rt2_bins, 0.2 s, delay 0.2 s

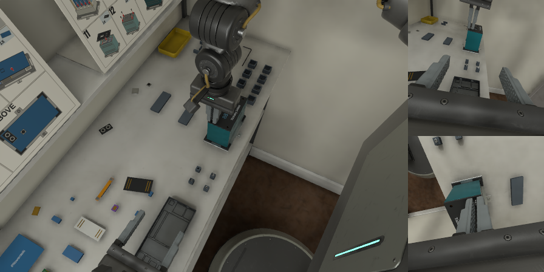R 444 -168 969, 0 0 -100, 99 12 0, 6. L 381 135 983, 12 -98 -14, -99 -12 0, 84. Base. Camera 239 205 1585, 27 -43 -86, -83 -56 2

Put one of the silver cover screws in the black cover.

0 128 128 128 128 128 128 255 128 128 128 128 128 128 61 128 128 128
